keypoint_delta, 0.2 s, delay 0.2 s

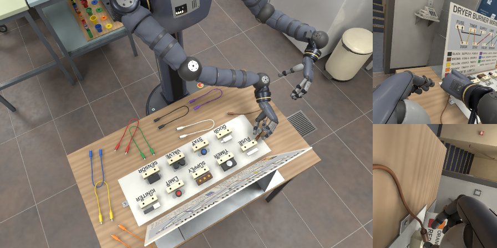R 263 1087 507, -49 52 -70, 83 2 -56, 13, tips 15 27 124, 15 66 125, 7 44 74, -10 41 66, -21 39 60. L 380 991 690, -76 59 -27, -27 9 96, 96, tips 15 12 123, 21 -106 124, 4 -106 125, -13 -107 122, -28 -104 102. Camera 1131, -4 89 46, 100 4 0

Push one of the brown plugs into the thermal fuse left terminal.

R499513497503499497496499502t500500500i500500500m500500499r500500500l500500499
